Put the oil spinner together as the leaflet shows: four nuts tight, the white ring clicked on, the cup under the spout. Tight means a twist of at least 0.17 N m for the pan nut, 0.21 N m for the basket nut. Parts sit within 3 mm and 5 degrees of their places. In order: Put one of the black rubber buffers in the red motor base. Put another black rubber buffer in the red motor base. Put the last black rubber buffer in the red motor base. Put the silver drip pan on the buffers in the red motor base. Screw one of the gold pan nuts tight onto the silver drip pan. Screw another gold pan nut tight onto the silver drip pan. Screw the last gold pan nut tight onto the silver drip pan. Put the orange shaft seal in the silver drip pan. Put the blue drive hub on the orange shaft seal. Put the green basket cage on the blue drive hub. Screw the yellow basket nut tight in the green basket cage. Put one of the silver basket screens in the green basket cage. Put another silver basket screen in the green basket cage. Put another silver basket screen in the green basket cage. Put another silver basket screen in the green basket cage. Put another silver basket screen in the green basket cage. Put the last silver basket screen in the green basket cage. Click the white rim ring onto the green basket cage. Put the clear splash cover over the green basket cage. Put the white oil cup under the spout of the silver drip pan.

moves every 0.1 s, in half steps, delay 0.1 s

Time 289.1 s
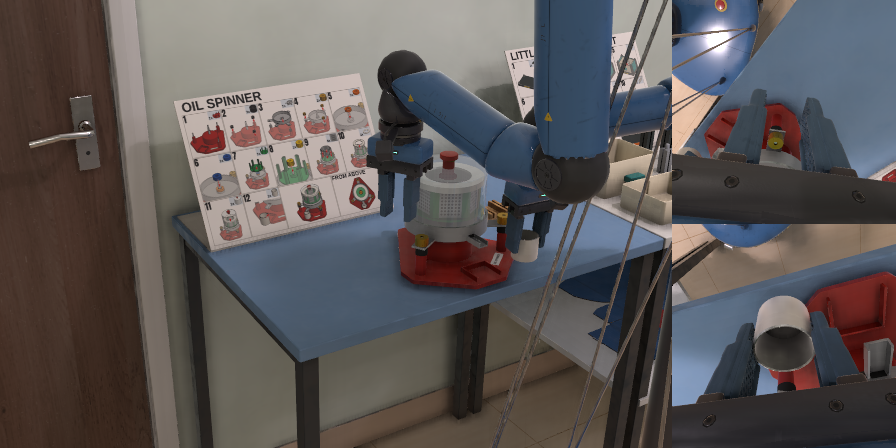C524 R581671600495599511410501456045e660596612 L524643574500600500414500551032e575599513

R447512472500486502500
R471506485500492502500
R489502494
hold
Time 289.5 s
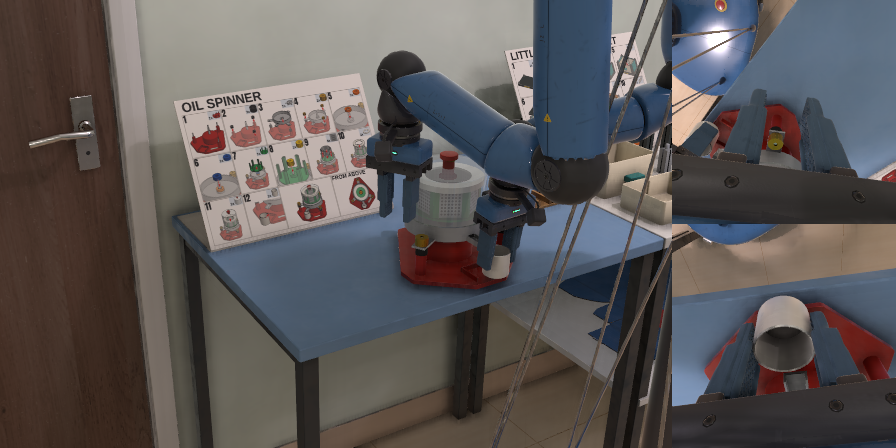C524 R569674592494599511416501446045e647599609 L524643573500600500414500551032e575599513

hold
hold
R495510505
R490518512498500500500
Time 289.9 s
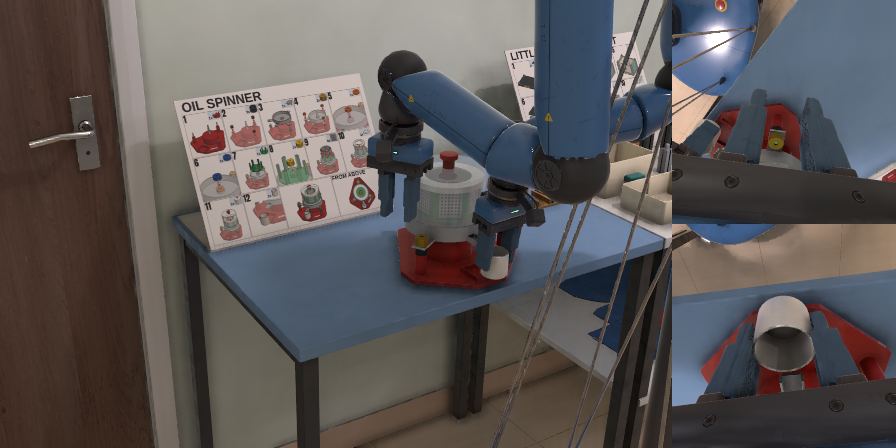C524 R568675592494599511416501446045e646599609 L524643573500600500414500551032e575599513

R486514521
R485506525
R487504525
R489506518
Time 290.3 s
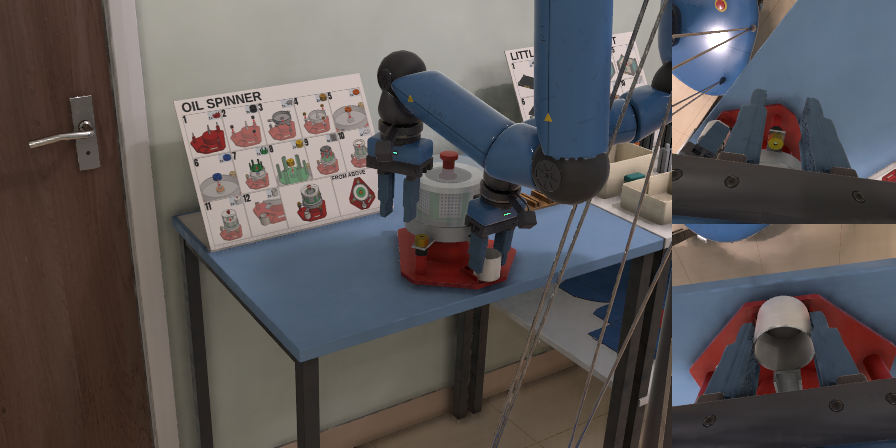C524 R566677596494599510416500446045e645599608 L524643573500600500414500551032e575599513

R494504509
hold
hold
R500502500500500500514 L500500500500500500540
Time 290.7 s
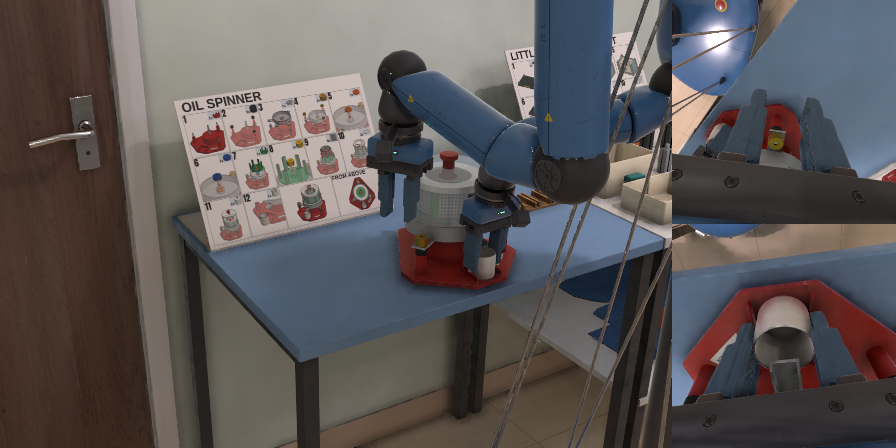C524 R564678599494599510416500446045e644599607 L524643573500600500414500551032e575599513

R500502500500500500510 L500500500500500500540
L500500500500500500540
L500498500500500500540
R500500500 L500498500500500500540
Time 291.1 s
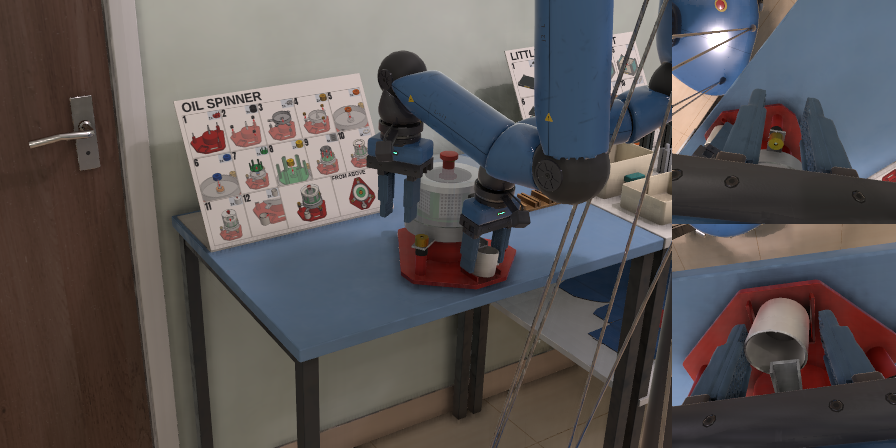C524 R564678599494599510416500446059e644599607 L524643573500600500414500551040e575599513

L500500500500500500540
L500500500500500500533
hold
hold
